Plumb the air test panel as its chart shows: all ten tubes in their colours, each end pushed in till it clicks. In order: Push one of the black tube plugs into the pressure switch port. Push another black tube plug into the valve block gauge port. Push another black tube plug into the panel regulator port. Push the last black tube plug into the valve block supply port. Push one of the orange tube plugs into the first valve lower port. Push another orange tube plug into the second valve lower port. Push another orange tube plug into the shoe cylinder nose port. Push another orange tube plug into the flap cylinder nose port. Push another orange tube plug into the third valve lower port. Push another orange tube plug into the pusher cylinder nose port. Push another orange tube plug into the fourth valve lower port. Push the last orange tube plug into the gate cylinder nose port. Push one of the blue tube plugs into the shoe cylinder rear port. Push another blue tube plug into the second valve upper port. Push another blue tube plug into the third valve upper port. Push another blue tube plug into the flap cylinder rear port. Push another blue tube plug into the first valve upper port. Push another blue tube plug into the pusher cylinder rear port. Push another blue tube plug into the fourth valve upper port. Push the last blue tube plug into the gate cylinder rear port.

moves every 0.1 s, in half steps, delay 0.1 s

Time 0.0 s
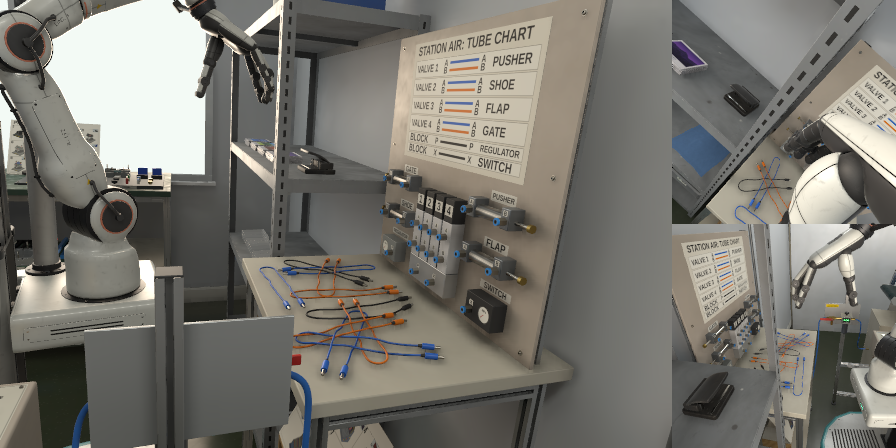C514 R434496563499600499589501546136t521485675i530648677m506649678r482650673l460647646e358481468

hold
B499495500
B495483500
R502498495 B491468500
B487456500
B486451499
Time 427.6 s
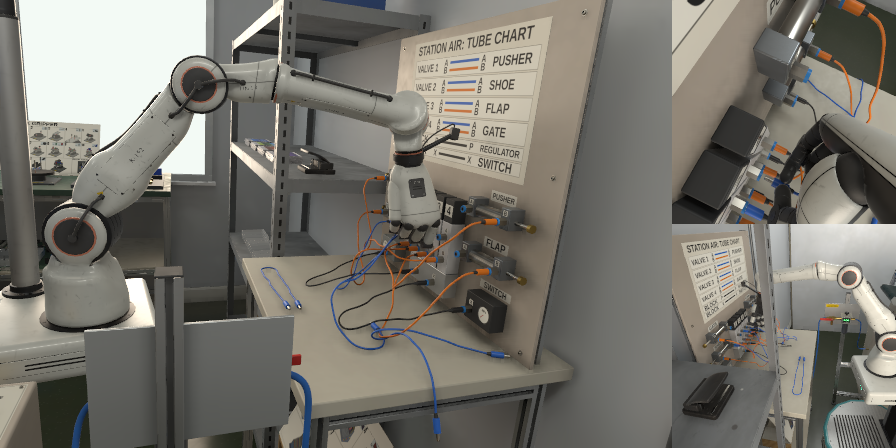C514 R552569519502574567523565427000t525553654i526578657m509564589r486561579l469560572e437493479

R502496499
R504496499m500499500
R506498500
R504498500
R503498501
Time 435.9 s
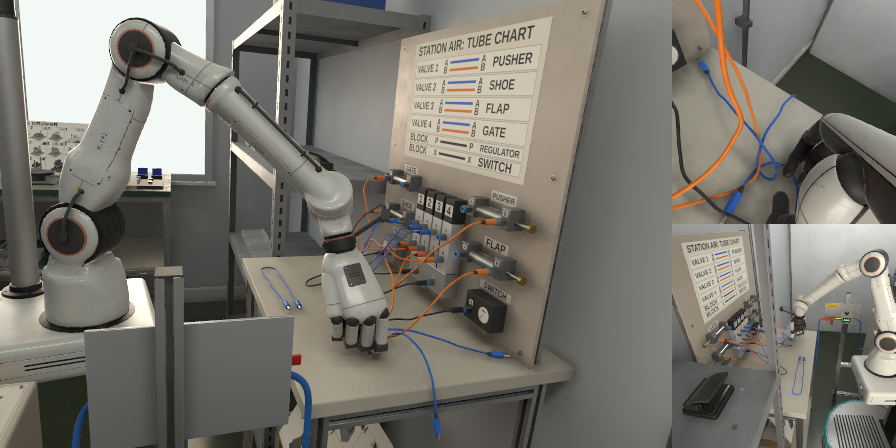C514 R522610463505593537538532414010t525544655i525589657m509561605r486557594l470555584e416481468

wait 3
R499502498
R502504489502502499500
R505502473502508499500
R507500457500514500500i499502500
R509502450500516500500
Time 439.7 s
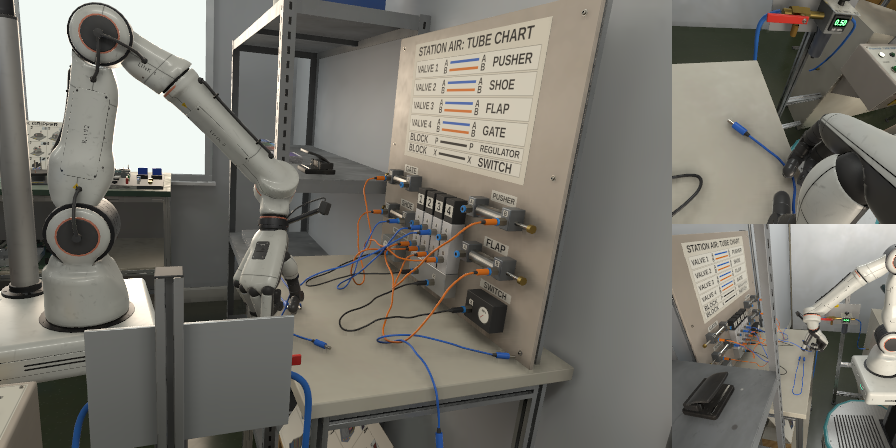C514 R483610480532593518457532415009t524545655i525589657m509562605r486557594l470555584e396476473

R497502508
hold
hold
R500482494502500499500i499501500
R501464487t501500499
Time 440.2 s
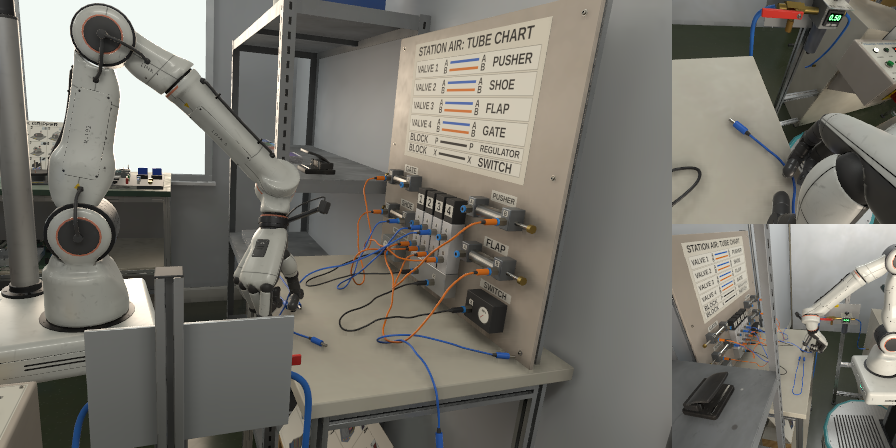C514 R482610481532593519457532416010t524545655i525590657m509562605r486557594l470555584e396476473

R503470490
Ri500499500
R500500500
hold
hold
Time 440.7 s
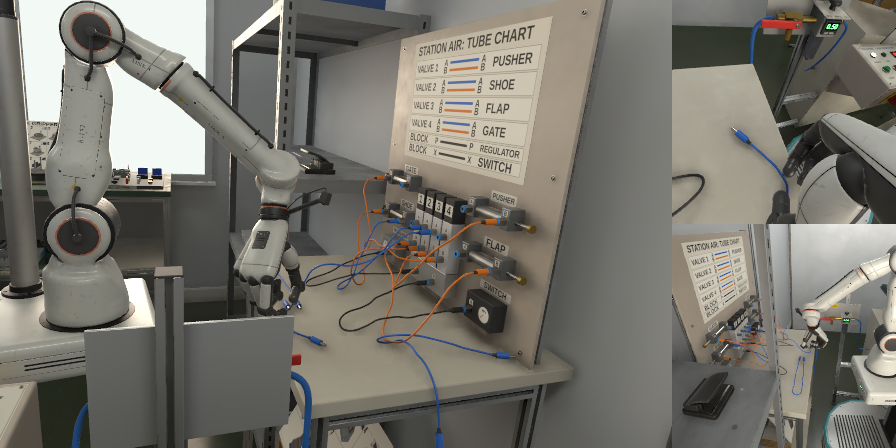C514 R483605480532593519457532416009t525545654i525590657m509562605r486557594l470555584e392475472

Ri500499499
R500500500
R502500499
hold
hold
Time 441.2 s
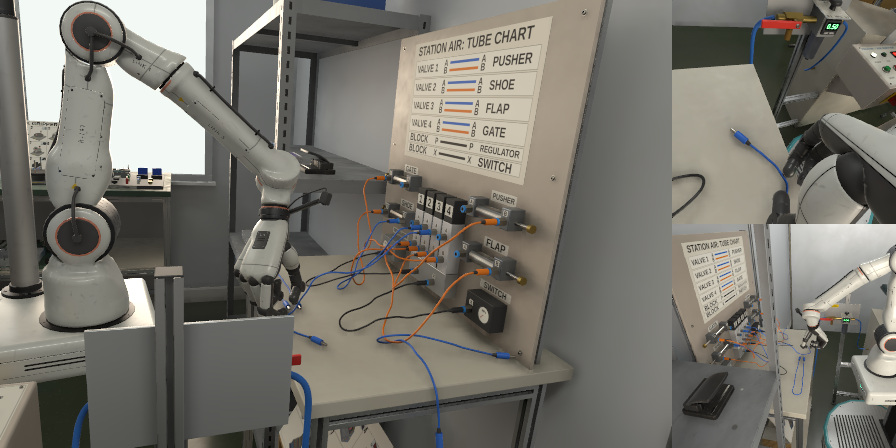C514 R483605480532593519457532416009t525545654i525589656m509562605r486557594l470555584e393475472

hold
hold
hold
R500496500
R501478497
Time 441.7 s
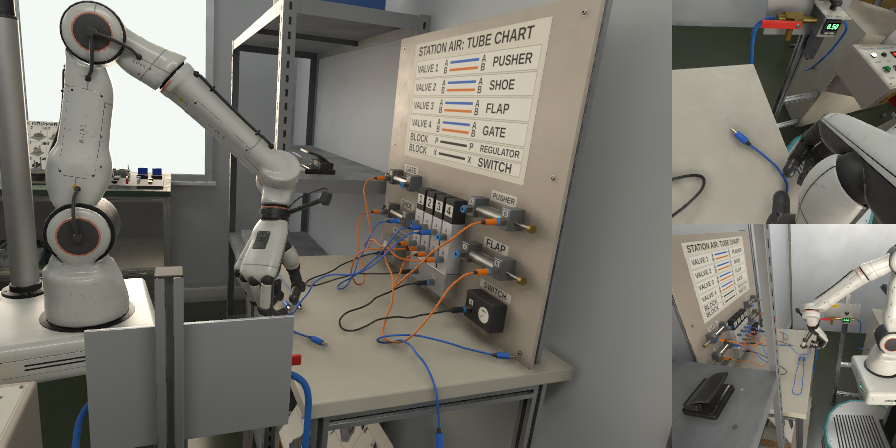C514 R483605480532593519457532416009t525545654i525589656m509562605r486557594l470555584e393475472

R506464489496504501500t500496500i500503500
R524474467483510506500t499494500i499505500
R543494445472516511500
R557508436466522513500
R557514436464522512500
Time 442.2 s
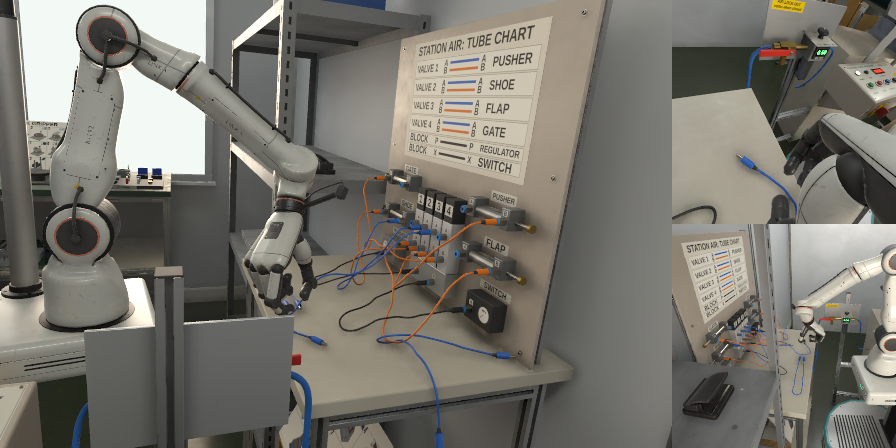C514 R491600468527596499446514417017t524539654i524594656m509562605r486557594l470555584e405478475

R542528452473516508500
R523540470482510503500
R510536486
R502528495497502499500
hold
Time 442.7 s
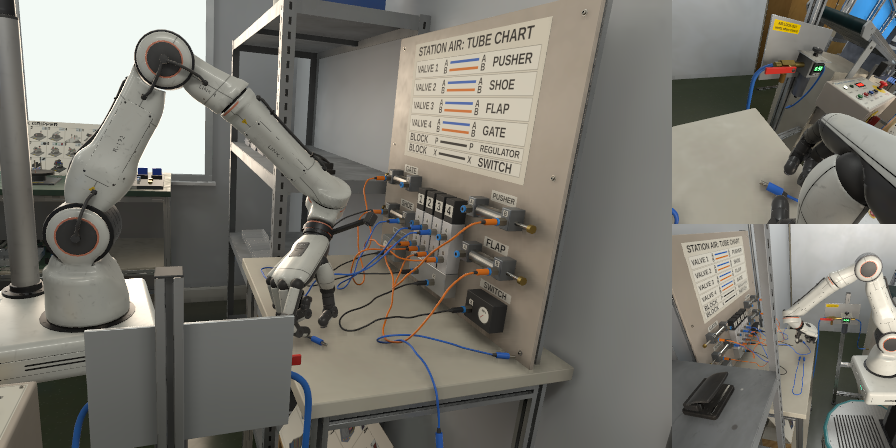C514 R498608460522596484439500421018t524539654i524594656m509562605r486557594l470555584e421483479

R497504499
hold
hold
Rt500505501i500497500
R499500498t501505500i500498499
R500504496497500499500t501509498i501494498m500500497r500501497l500501498
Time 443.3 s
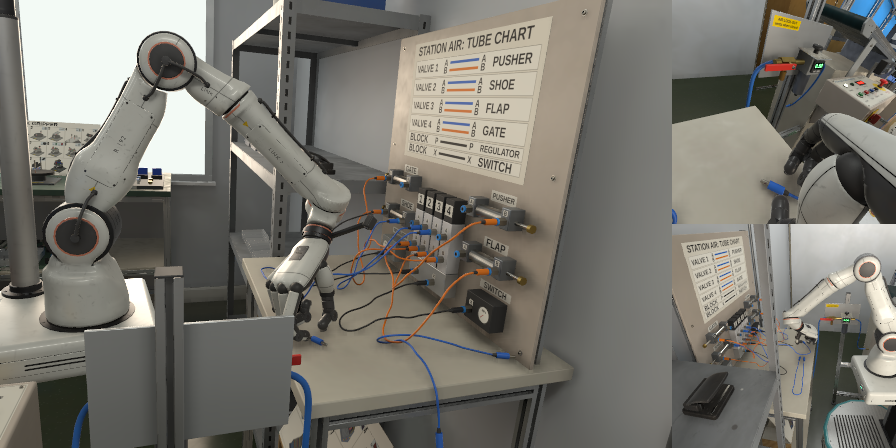C514 R497609460522596484438501421014t524541655i524593657m509562605r486557594l470555584e422484479

R500506494t500502500i500496500m500501500r500501500l500500501
R499506496t501502499i501495499m500500499r500500499l500500499
R499506496t500496501i500500501m500500502r500500502l500500501
R499508498t500501499i500497499m500500501r499500500
R499508498t499499501i499501501r500500501
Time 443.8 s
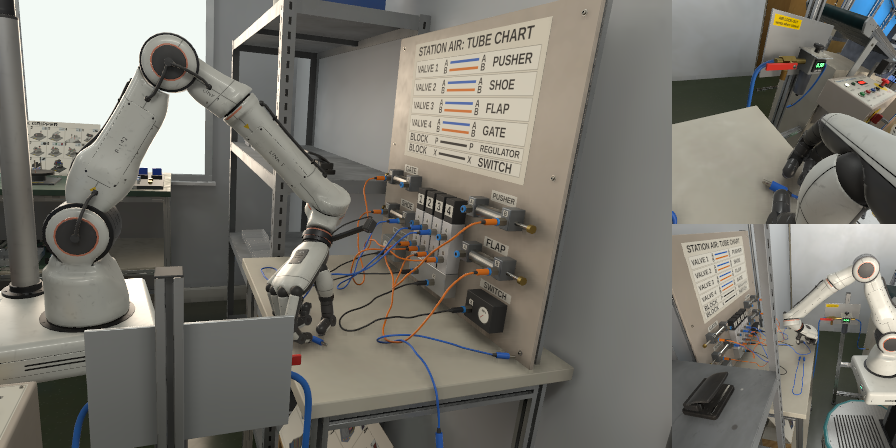C514 R498611459522596482438500421008t525546654i525588656m509562604r486557593l470555584e423485479

R497508499i500501501m500500501
R498510501t500499501
R500510500
R499498498
Rt500499501
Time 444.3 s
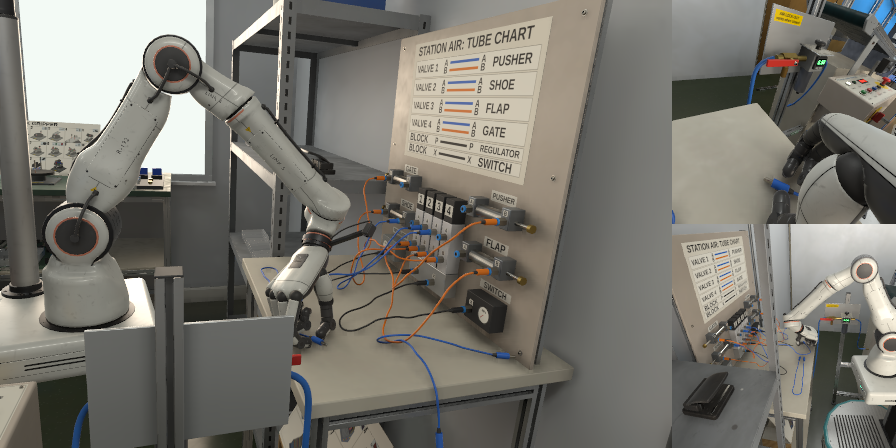C514 R498613459522596482438500421009t524545654i525589656m509562606r486557594l469556584e424485479

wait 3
Ri499500500
Rt500503500i500497500
R500500500t500505500i500495500
hold
R498502501t500503500i501495500
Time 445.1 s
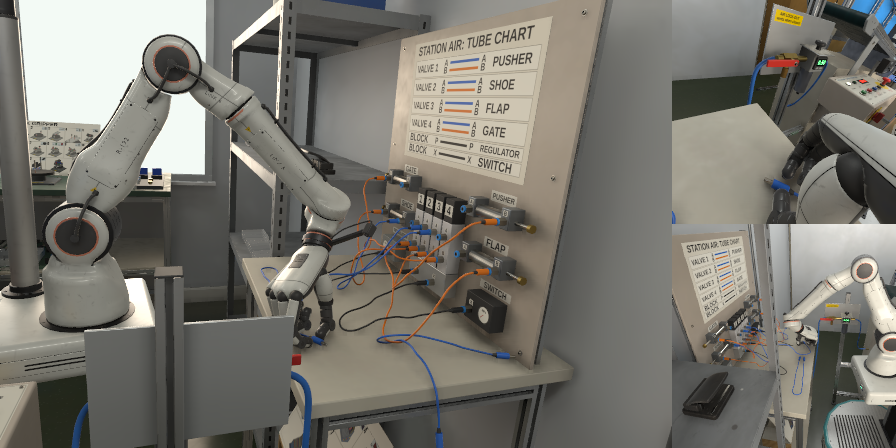C514 R498613459522596482438500421003t524549655i525585657m509561606r486557594l469556584e424485479

Rt500502500i501495500
Rt500502500i501495500
Rt499503500i500495500
Rt500498500i499500500
Rt500504498i500495497m500500498r500500498l501500499
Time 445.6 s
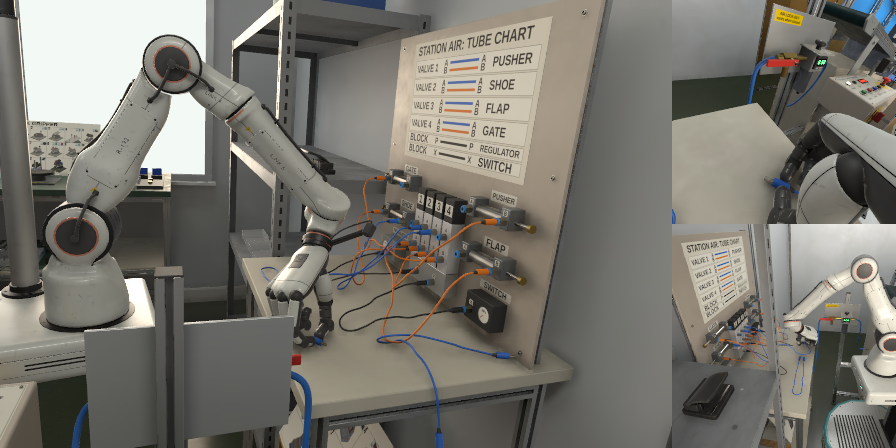C514 R498613459522596482438500421000t525551654i526580657m509561606r486557594l469556584e424485479

Rt501510495i502490494m500499495r500500496l501501496
Rt502514494i503487493r500500496
Rm500500495r500500496l501501496
Rt501510496i501491496m500500495r500500496l501501497
Rt500505498i499495498m500500495r500500496l500501497
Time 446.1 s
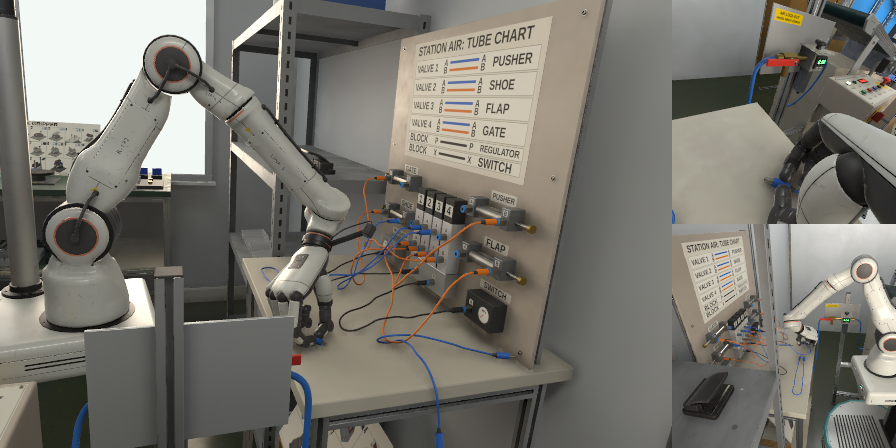C514 R498613459522596482438500421000t525553653i528578655m509561599r486557588l470557579e424485479

Ri500495498m500500496r500501496l500501497
R500498500t501508497i501493497m500500496r499501496l500501497
R500490500t502510496i502491496m500500496r499501496l500501497
R503480501500498500500t501508496i501492496m500501496r499501496l500501497
R508468505500496500500t501505497i501495497l500501497
